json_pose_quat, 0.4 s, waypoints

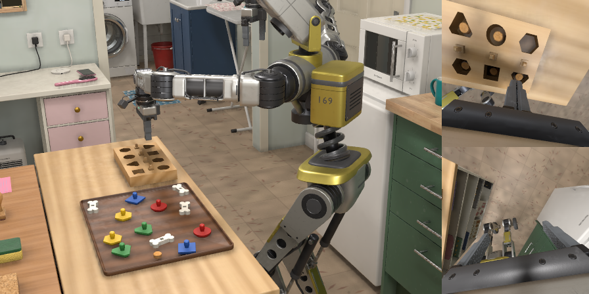R 378 -278 346, 0 0 -100, 0 -100 0, 110. L 552 165 78, 0 0 -100, 79 -61 0, 0. Base. Camera -745 1698 800, 51 -78 -36, -84 -54 -3
{"right": {"position": [0.378, -0.278, 0.346], "rotation": [0.000, -1.000, 0.000, 0.000], "gripper": 0.110}, "left": {"position": [0.552, 0.165, 0.078], "rotation": [0.000, -0.897, -0.442, -0.002], "gripper": 0.000}, "base": [0.000, 0.000, 0.000]}

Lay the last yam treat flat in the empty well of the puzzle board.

{"left": {"position": [0.508, 0.200, 0.070], "rotation": [0.001, -0.897, -0.441, -0.001]}}
